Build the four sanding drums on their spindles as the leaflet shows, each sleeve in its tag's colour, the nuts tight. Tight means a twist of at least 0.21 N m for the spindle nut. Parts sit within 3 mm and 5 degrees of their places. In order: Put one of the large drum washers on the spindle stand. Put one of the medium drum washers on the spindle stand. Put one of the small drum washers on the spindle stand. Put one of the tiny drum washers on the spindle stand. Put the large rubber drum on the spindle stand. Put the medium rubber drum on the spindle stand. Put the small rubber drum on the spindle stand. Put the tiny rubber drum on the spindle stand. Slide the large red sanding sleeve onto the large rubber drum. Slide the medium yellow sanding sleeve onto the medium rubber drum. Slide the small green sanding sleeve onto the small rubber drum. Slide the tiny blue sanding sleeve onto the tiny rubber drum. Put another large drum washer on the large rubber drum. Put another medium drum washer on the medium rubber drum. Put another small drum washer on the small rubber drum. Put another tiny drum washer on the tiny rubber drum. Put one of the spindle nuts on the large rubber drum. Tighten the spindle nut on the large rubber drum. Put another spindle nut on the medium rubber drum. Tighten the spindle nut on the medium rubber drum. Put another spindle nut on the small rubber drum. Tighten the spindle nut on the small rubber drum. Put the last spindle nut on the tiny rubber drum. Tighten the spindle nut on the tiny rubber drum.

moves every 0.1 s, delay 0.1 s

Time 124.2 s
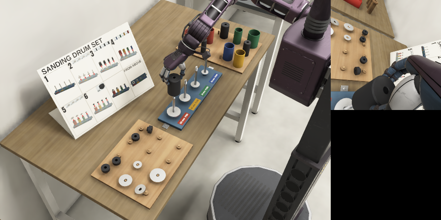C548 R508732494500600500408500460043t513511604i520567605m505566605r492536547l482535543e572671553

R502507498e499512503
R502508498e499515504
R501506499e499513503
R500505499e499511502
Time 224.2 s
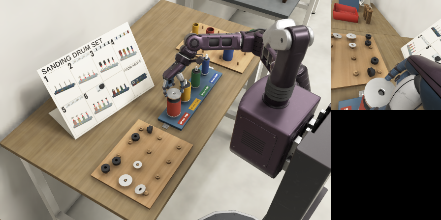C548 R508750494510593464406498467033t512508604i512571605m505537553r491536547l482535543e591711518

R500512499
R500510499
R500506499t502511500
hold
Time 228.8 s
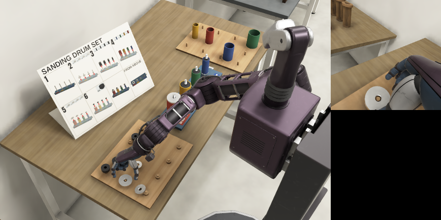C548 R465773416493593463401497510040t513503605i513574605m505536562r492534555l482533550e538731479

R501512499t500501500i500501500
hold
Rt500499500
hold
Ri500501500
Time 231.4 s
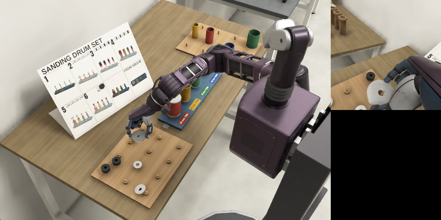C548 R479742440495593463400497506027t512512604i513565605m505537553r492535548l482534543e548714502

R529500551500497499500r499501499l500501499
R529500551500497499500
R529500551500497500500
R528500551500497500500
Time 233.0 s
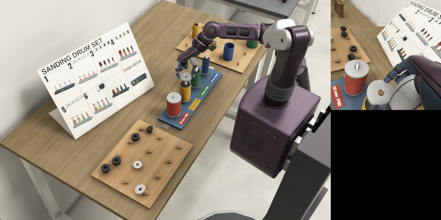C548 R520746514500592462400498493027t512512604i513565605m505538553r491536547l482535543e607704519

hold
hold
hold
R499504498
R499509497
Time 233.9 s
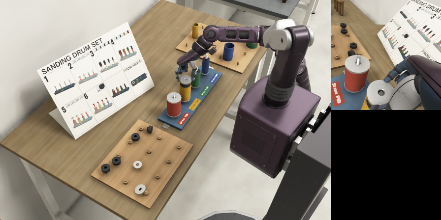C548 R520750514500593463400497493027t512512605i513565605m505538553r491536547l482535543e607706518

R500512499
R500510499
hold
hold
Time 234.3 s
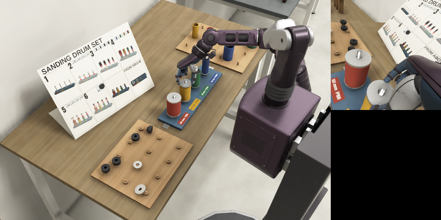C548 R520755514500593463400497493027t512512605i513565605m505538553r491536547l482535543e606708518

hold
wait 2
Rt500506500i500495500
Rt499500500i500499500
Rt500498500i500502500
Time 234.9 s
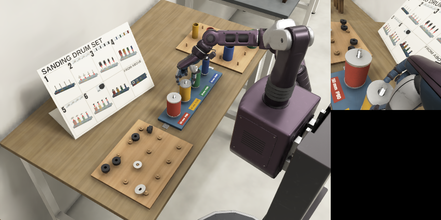C548 R520755514500593463400497493028t512511605i513566605m505538553r491536547l482535543e606708518

R500500499t500496500i500504500
Rt501493500i500507500m500499502r500500501l500500501
Rt500495500m500500505r501498503l500498504
Rt500497500m500499506r500499505l500499503
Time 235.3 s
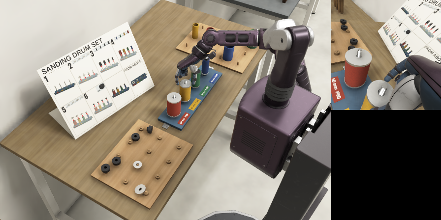C548 R520755514500593463400497493036t512506605i513571605m505537554r491535548l482535543e607708518

Rm500499506r500499503l501499505
R500492498m500500504
R500480498m500500503r500500502l501499503
R497471492500499500500t500501500
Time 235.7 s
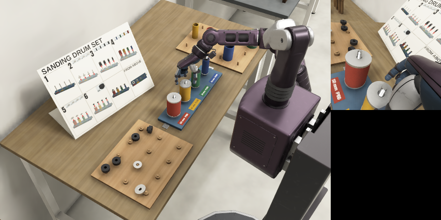C548 R520753514500593463400497493038t512504605i513573605m505536561r491534552l482533548e607708518

R492469480500497499500l500500501
R485476466500494499500r500500502l500500501e486491504
R481487456500489499500
R479496450499487499500r500500502
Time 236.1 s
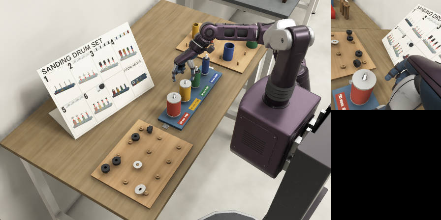C548 R516743505503593463401498487037t512505605i513573605m505536562r492534554l482533550e604704519

R478499447499487498500
R477499447500487498500
R477499447500487499500
R478500446500488499500
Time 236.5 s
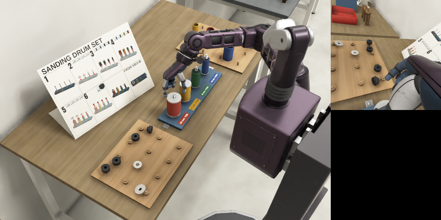C548 R507742484512592464405500469037t512505605i513573605m505536562r492534555l482533550e591706520

R478501446500488499500e456503492
R478500447500488499500e454501489
R477499446499488499500e452501485
R478500447499488499500
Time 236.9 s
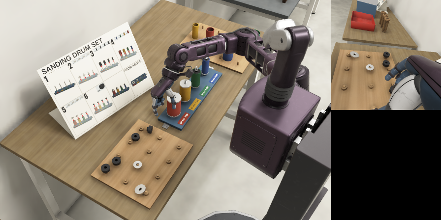C548 R498742463520592466412502453037t512505605i513573605m505536562r492534555l482533550e572707516

R478500446500487499500
R478500446500488499500
R478500446500488499500
R478500446500488499500
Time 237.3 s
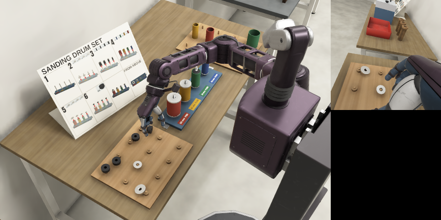C548 R489742442528591470421504439037t512505605i513573605m505536562r492534555l482533550e553708507

R478500446500487499500
R480503449500486499500e461499458
R483509456499485499500e466496459
R485520462500488499500e473499461
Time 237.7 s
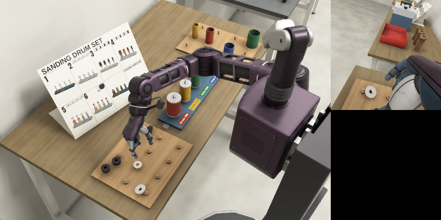C548 R481743421535591476435505424037t512505605i513573605m505536562r492534555l482533550e535709491

R486532468500494500500e482510465
R490543474e490520470
R494549482e497525476
R497545491
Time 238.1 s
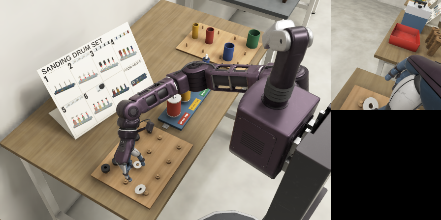C548 R476757409538590479442506419037t512505605i513573605m505536562r492534555l482533550e526712476

R499535496
R500522499
hold
hold
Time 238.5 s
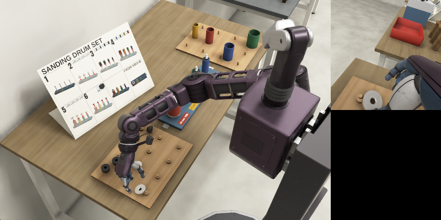C548 R475770408538590479442505419037t512505605i513573605m505536562r492534555l482533550e527720471

hold
R503508499t500502500i500497500
R506516499501500500500t501506500i501492500m500500499r500500499l500500499
R507520499t500501500i500498500m500501500r500499500l501500500
R506517498t500506500i500494500m500500499r500500499l500500499
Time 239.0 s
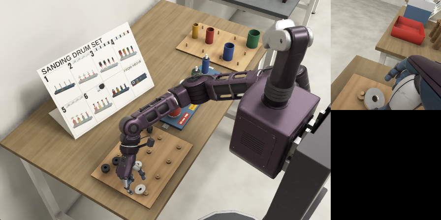C548 R476773408537590479441506419034t513507605i513570605m505536562r492534555l482533550e528722470

R504511498t500499500i500503500m500500501r500500501l500500501
hold
Ri500504500
hold
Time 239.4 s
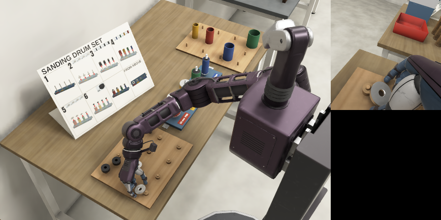C548 R478778407538590479441506419031t513509605i513569605m505536562r492534555l482533550e529724470

hold
Rt500510500i500490500
Rt500505500i500495500m500500499r500500499l500500499
Rt500509499i500491499m500500497r500500497l501500498
Rt501511498i501489498
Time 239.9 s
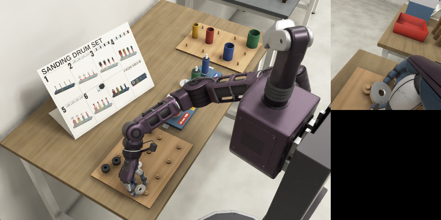C548 R478778407537590479441506419025t513513605i513565606m505536562r492534556l482533550e529724470

Rm500500497l501500498
Rt501510498i501490498m500500497r500500498l501500498
R500496499t500510498i501490498r500500498
R500488499m500500497r500500498l500500498
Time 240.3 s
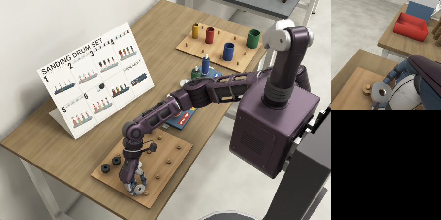C548 R478778407538590479441506419021t513516604i513563605m505537558r492534552l483533547e529724470

R500474500r500500498l500500498
R501458502t500506499i500493499m500500497r500500498
R503448505t500505500i500494500m500501498r500501498l500501498
R506444511t500507499i500493499
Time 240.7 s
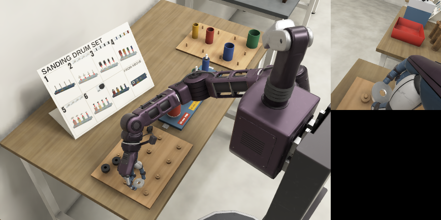C548 R478765408537591480441506419021t513516604i513563605m505537555r492534550l482533545e528720473

R510447520500501500500t501508499i501492499
R514455530501502501500t501510499i501491499m500500499r500501499l500501499e512470537
R518466540501505502500t501511498i501490498e521475543
R522481548502507503500r500501499l500501499e531483546
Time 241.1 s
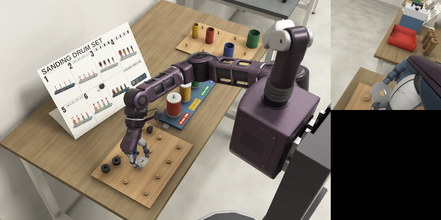C548 R482746417535591480439506421022t513516604i513563605m505537554r492535549l482534544e530709485

R524492553502508503500r500501499e539492545
R525498555503507503500
R524499555503506503500
R524500554502506503500
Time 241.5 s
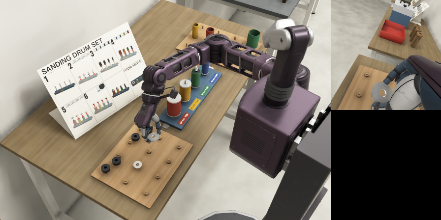C548 R491742439528594479431505428021t513516604i512562605m505537553r492536548l482535543e545704503

R524501554502506502500
R524501553502506502500
R523500553503506502500e547494520
R523499553503507503500e546493516
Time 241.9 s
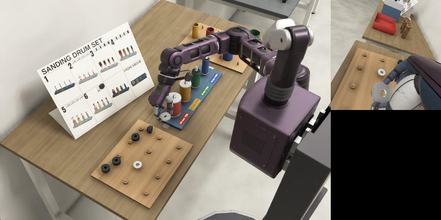C548 R501742461522595479425503434021t513516604i512562605m505537553r492536548l482535543e564704514

R523499553503507503500t500508499i501492499r499500499e547494513
R523500553502506503500t500505499i501495499r499500500e544496509
R523500553502506503500t500504500i501496500m500500502r500500501l500500501
R523500553503506503500r500499502l500499502
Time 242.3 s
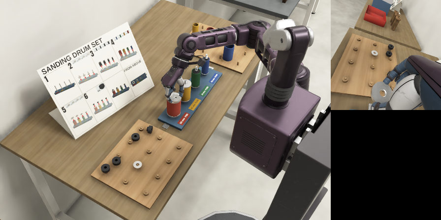C548 R510742484516597481419502442022t513516604i513563605m505537553r491536547l482535543e583701520

R524500553503506502500m500500503r500499502e535492502
R524499553503507502500t500505499e533492500
R523499553503507503500t500504499r500500501e528493499
R524499554503507503500t500505499i500495499
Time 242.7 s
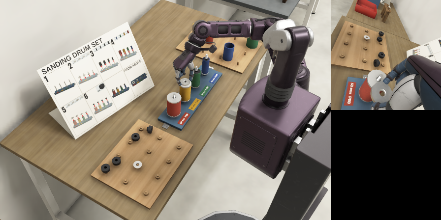C548 R520742506510598483414500450022t512516605i513563606m505537556r491535550l482534545e598699521

R523501552503507503500t500504499l501500501
R522502550503507503500
R518506541502506503500t500505499
R513510529t501507499i501495499
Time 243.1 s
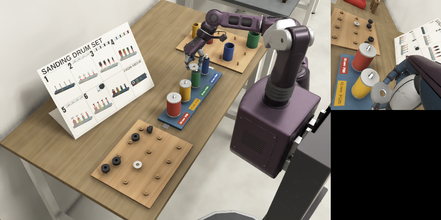C548 R529743527504599485409498458022t512515604i513563605m505537556r492535550l482534546e607698520

R507511515501501500500t501508499i501493499m500500499r500500499l500500499
Rt500505500i500496500
R500501500m501500500
Rt500504500m500500501r500500501
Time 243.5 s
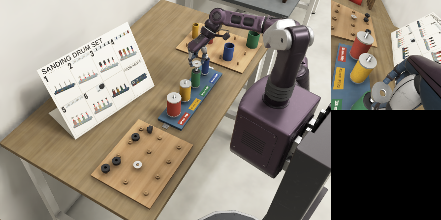C548 R532746533503599486408497460022t512516604i513563605m505537556r492535550l482534545e608700519

Ri501495499l500500501
R499500499
R500504498
R501508497
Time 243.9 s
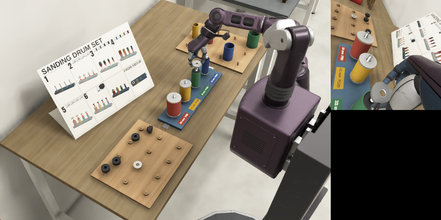C548 R532746533503599486408497460022t512515605i513563605m505537557r492535551l482534546e608700519

R501508497
R500507498
R500509499
R500512499
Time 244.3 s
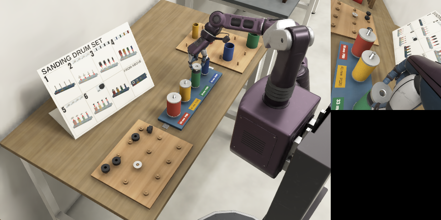C548 R532750533503599486408497460022t512515605i513563605m505537557r492535551l482534546e608701519

R500512499
R500510499
R500505499
hold
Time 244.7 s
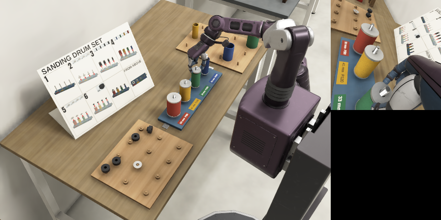C548 R532755533503599486408497460022t512515605i513563605m505537557r492535551l482534546e608703519

hold
Rt501504500i500497500
Rt500501500i500499500
Rt500499500i500501500
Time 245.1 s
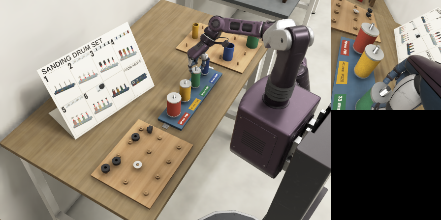C548 R532755533503599486408497460023t512515605i513563605m505537557r492535551l482534546e608703519

Rt500497500i500503500
Rt500495500i500505500
Rt500494500i500505500m500500503r500500502l500500501
Rt500496500m500499504l501499502
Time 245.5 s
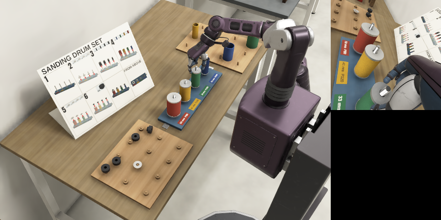C548 R532755533503599486408497460028t512512605i513567605m505537557r492535551l482534546e608703519

Rm500499504l501499503
R500497499m500500503r500500502
R500485499m500500502
R498473496l500500501
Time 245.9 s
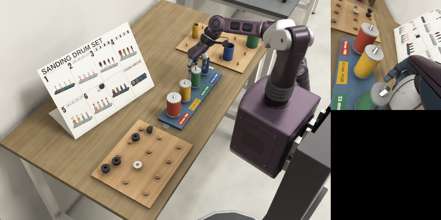C548 R532754533503599486408497460032t512509605i513569605m505537561r492535553l482533549e608703519

R491468483499502500500r500500501l500500501e504486501
R482473467498504500500
R475483455497506499500r500499501
R472493449496507499500
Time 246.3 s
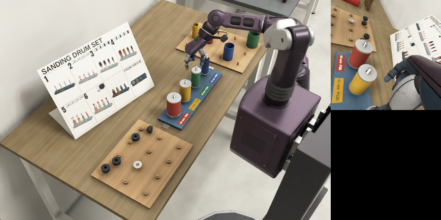C548 R527743525503599485407497463032t512508605i513569605m505536562r492535554l482533550e609698519

R471499447496508499500
R472500448496508500500
R471500448496508500500e479499503
R471499447496507500500e473501502
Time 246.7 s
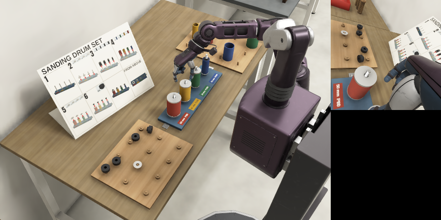C548 R516742504502598479404497474032t512508605i513569605m505536562r492534555l482533550e604699520

R471499447496507500500e469502501
R471500447496508500500
R471500448496508500500
R471500447496508500500
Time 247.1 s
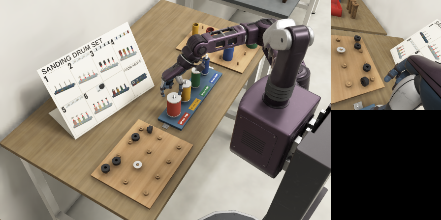C548 R504742483500597474401496484032t512508605i513569605m505536562r492534555l482533550e591700521

R472500448496508499500
R472500448496508500500
R471500448497508500500
R471500447497508500500e450511479
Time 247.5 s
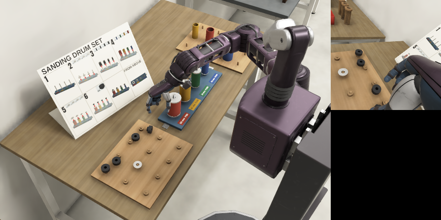C548 R492742462498595469400496495032t512508605i513569605m505536562r492534555l482533550e573704517

R472503447496510499500e451511475
R473508450495510499500
R476521455496508500500
R480534462498505501500
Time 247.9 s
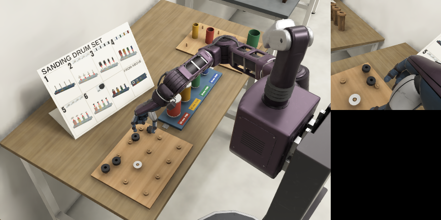C548 R480744442495593464400498507032t512508605i513569605m505536562r492534555l482533550e553709508

R486545473
R492549484500501500500
R497544492
R499533497e504516493
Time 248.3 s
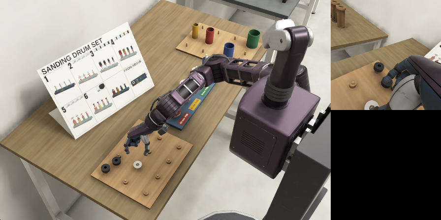C548 R475762432494593463401498511032t512508605i513569605m505536562r492534555l482533550e547721497

R500518500
hold
hold
hold
